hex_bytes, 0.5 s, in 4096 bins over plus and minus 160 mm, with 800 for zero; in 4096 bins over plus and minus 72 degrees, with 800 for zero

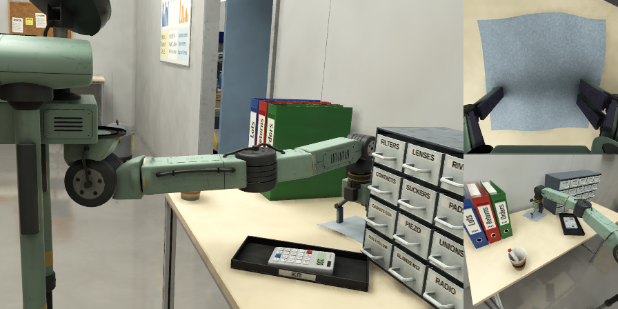R 388 470 1308, 9 99 7, 62 -1 -79, 120. Camera 1324, 1 20 98, 100 -6 0

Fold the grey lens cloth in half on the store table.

7FB8067F37FD8067FC2B1
